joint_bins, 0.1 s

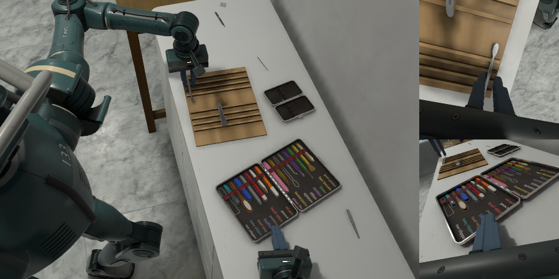R joints 63 7 -71 47 -52 64 -88, 536 99 816, -19 90 -40, 98 21 1, 0. L joints 113 116 -114 119 80 -92 -64, 246 511 833, 1 1 -100, -94 -35 -1, 14. Torso joints 310. Base. Camera 422 -244 1747, -8 52 -85, 99 16 1

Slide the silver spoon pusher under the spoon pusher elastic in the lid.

128 128 128 128 128 128 128 1 127 127 125 128 127 132 129 32 128 128 128 128
